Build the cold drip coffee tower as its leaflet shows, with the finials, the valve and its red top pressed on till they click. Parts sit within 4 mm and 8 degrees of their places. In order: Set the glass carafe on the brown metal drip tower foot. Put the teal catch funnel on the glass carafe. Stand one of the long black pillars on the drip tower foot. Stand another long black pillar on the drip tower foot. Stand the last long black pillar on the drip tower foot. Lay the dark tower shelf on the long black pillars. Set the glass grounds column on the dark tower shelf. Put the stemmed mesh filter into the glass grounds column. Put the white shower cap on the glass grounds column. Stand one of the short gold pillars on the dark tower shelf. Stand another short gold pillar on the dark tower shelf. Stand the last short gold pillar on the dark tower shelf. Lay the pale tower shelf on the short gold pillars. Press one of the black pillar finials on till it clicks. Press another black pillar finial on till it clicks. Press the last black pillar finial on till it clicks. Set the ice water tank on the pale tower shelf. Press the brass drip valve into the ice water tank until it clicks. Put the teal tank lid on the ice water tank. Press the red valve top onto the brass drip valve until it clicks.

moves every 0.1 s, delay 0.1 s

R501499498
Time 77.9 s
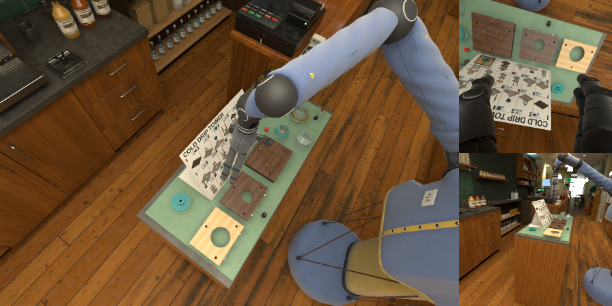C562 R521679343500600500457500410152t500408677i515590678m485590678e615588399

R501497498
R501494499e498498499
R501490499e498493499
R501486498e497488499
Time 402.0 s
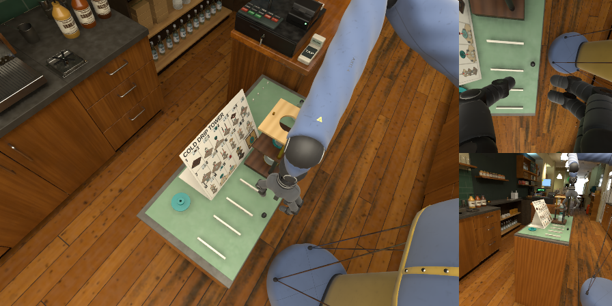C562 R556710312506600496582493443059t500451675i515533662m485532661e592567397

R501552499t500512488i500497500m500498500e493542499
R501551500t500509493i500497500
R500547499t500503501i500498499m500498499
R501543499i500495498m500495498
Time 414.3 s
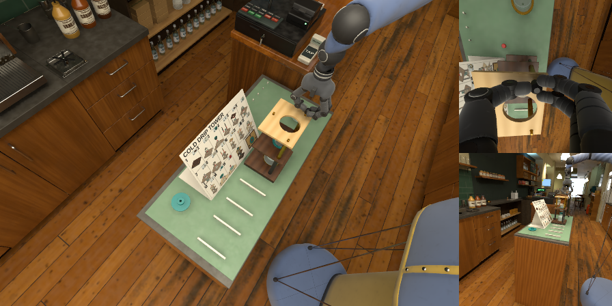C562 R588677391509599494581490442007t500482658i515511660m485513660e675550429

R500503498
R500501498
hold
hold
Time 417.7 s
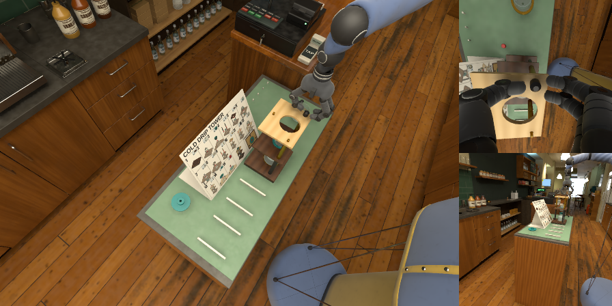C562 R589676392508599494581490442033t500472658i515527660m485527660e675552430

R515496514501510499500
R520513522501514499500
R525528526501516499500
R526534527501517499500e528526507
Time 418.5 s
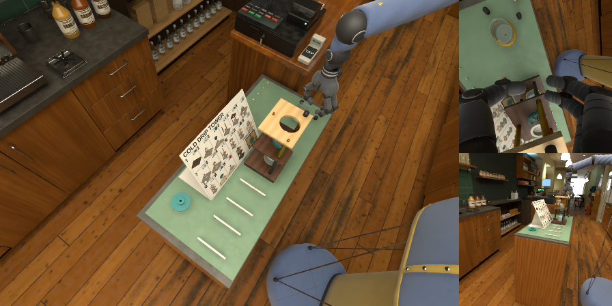C562 R608695412509599492549489414032t500472658i515527660m485527660e695563433

R526533526502517500500
R526534527502517500500
R525532526501516499500e519518500
R525533526501517499500e517516499
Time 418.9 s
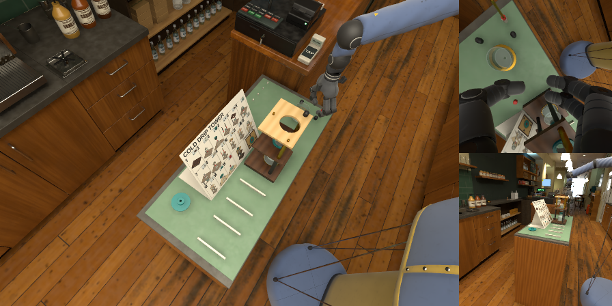C562 R619710424508599491525490404034t500471658i515528660m485528660e707573433

R525533526502517499500e517517499
R525532525502516499500e516517500
R525532526502516500500t500499500e516518499
R526534526502517500500e512515499
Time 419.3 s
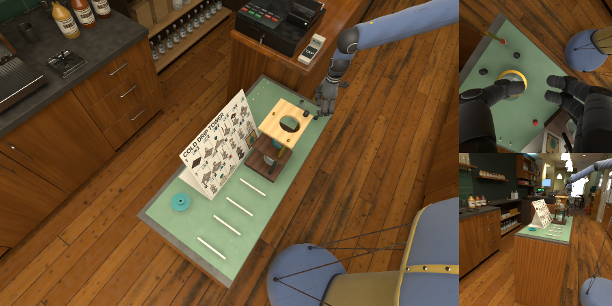C562 R631725436508599490499490400034t500471658i515528660m485528660e714580433

R526534525502516499500e508518499
R519531520502513500500e503514500
R514532514502510500500e499516501
R507524507501505500500
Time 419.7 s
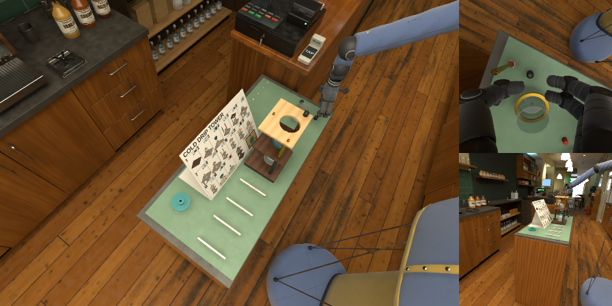C562 R641741446507599490477492403035t500470658i515528660m485528660e717587432

R503517501
R500507499501500501500e501512500
R501501498
hold
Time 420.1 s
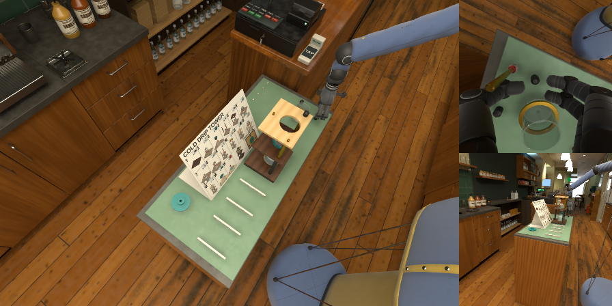C562 R642748448507599490474492404035t500470658i515528660m485528660e716592433

hold
R498505498
R497512498501500500500e496516500
R498517498e497522500
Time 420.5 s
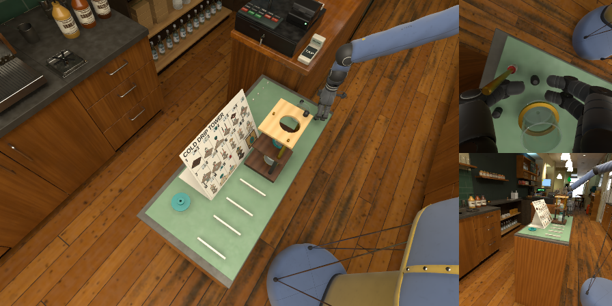C562 R642750448507599491474493404035t500470658i515528660m485528660e716593433

R500518498e496520500
R500515498e496516500
R500511498e496513500
R500505499
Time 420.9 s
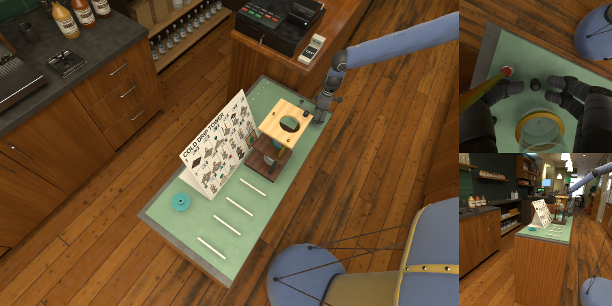C562 R642758448507599491474493404035t500470658i515528660m485528660e715601433

hold
hold
R500498498t500505500i500496500m500495500
Ri500495500
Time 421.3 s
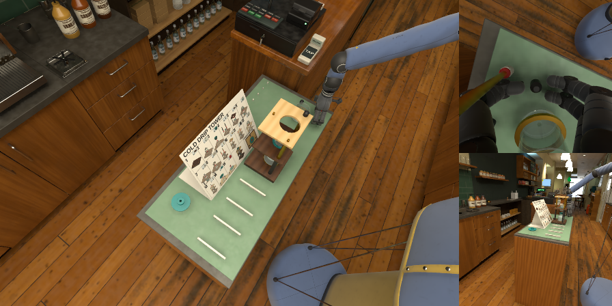C562 R642759448507599491474494404035t500470658i515528660m485528660e715602433

Rt500505500i500495500m500495500
Rt500503500i500495500m500494500
Rt500502500i500495500m500495500
Rt500502500i500495500m500495500
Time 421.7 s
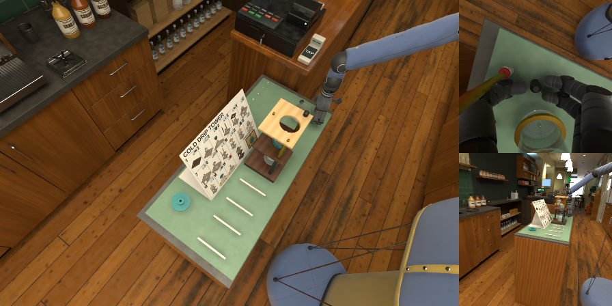C562 R642759447507599492474494404023t500476659i515522660m485521660e715602433

Rt500503500i500495500m500494500
Rt500504500i500495500m500495500
Rt500504500i500495500m500494500
Rt500504500i500495500m500494500
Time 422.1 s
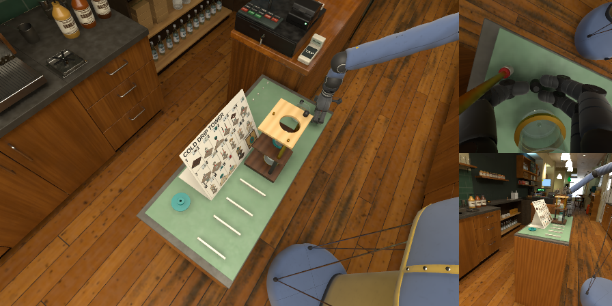C562 R642759447507599492474494404014t500479659i515516660m485515660e715602433

Rt500499500i500499500m500494500
Rt500502499i500498499m500498499
Rt500507496i500495497m500496496
Rt500510495i500493496m500495496
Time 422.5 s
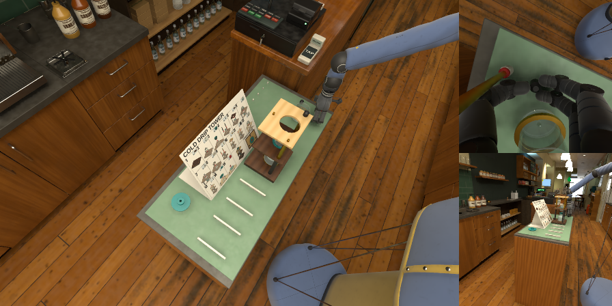C562 R642759447507599492474494404011t500480659i515514660m485511661e715602433

Rm500494496
Rt500508496i500492496m500492496
hold
hold
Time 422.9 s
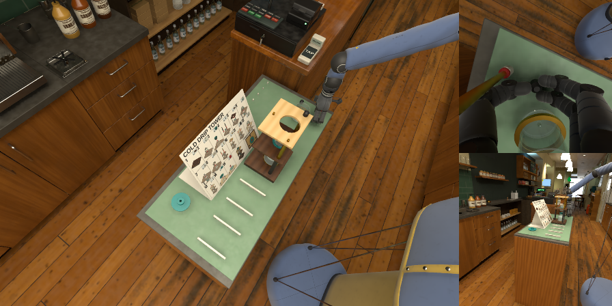C562 R642759447507599492474494404008t500482658i515514660m485512660e715602433

R500491499
R500484499
R501481498
R501482498
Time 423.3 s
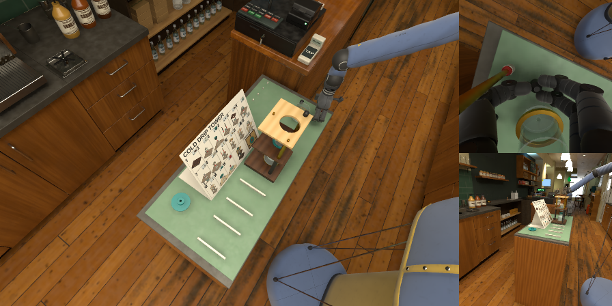C562 R641755448507599492474494404008t500482658i515513660m485512660e717601432

R500489499
R500496499
hold
hold
